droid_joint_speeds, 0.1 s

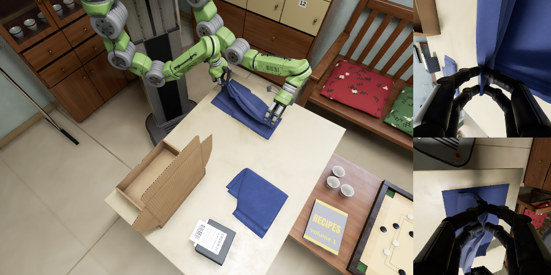R joints -54 -3 42 91 125 157 60, 302 191 123, -3 32 -95, -38 87 31, 1, tips 17 -2 146, 18 15 146, -18 11 147, -18 -7 146. L joints 27 16 37 50 92 -130 -38, 595 270 77, 25 -65 -72, -26 67 -70, 0, tips 18 6 146, 18 -10 146, -18 -8 147, -18 9 146. Torso joints 655. Base. Camera 1013 -285 995, -46 24 -86, 49 87 -2

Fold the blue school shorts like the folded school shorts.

[0.08, -0.38, 0.73, -0.35, -0.50, 0.29, -0.58, 1.00, 0.000, 0.000, 0.000, 0.000, 0.000, 0.000, 0.000, 0.000, 0.000, 0.000, 0.000, 0.000, -0.13, -0.10, 0.08, 0.13, -0.17, 0.12, 0.17, 1.00, 0.000, 0.000, 0.000, 0.000, 0.000, 0.000, 0.000, 0.000, 0.000, 0.000, 0.000, 0.000, 0.000, 0.000, 0.000, 0.00]
